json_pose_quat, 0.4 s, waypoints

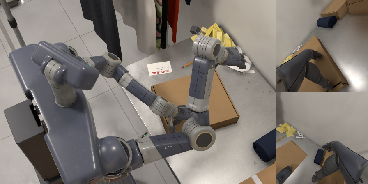R 584 -94 1314, 0 0 -100, 100 0 0, 96, tips 15 -12 123, 21 106 124, 4 106 125, -13 107 122, -28 104 102. L 496 -39 842, 1 0 -100, -97 26 -1, 96, tips 15 12 123, 21 -106 124, 4 -107 125, -13 -107 122, -28 -104 102. Camera -24 -632 2413, 23 46 -86, 88 -47 -2
{"right": {"position": [0.584, -0.094, 1.314], "rotation": [0.000, -0.707, -0.707, 0.001], "gripper": 0.096, "thumb": [0.015, -0.012, 0.123], "index": [0.021, 0.106, 0.124], "middle": [0.004, 0.106, 0.125], "ring": [-0.013, 0.107, 0.122], "little": [-0.028, 0.104, 0.102]}, "left": {"position": [0.496, -0.039, 0.842], "rotation": [0.005, -0.609, 0.793, -0.002], "gripper": 0.096, "thumb": [0.015, 0.012, 0.123], "index": [0.021, -0.106, 0.124], "middle": [0.004, -0.107, 0.125], "ring": [-0.013, -0.107, 0.122], "little": [-0.028, -0.104, 0.102]}}

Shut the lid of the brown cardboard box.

{"right": {"position": [0.585, -0.094, 1.313]}, "left": {"position": [0.503, -0.010, 0.890], "rotation": [0.003, -0.609, 0.793, 0.001], "middle": [0.004, -0.106, 0.125]}}
